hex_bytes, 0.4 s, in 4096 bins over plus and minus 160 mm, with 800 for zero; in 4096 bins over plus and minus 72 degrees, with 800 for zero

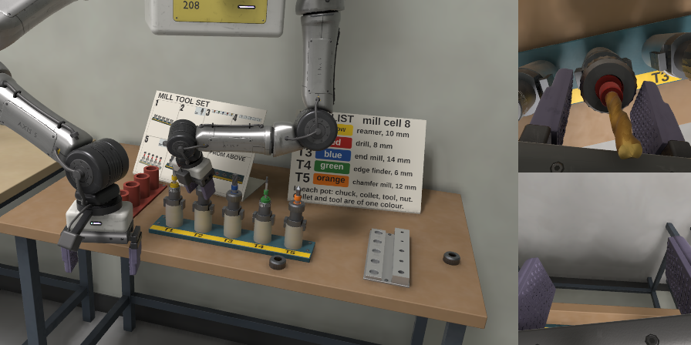R -231 496 780, 0 100 -1, -100 0 -2, 94. L -121 596 1322, 24 91 33, 81 0 -59, 50. Base. Camera 736, 2 38 93, 100 -6 0

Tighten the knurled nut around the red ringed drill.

80080080080080080000082E86D819A1B802347A27800800800
